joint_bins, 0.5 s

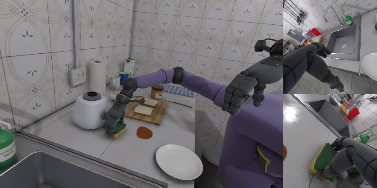R joints -48 111 53 83 117 -47 -35, 601 -458 25, 5 -6 -100, 81 58 0, 69, tips 17 0 107, 26 84 107, 7 84 107. L joints 133 -3 -64 84 79 -115 82, 450 -61 313, 0 0 -100, -100 0 0, 83, tips 17 11 104, 26 -92 107, 7 -92 107. Torso joints 202. Camera 817 115 436, -46 -81 -36, -89 45 12

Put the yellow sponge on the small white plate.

142 109 128 147 123 111 120 189 128 124 128 128 130 128 128 129 128 128 128 128 128 128 128 128 255 128 128 128 128 128 128 128 128 128 128
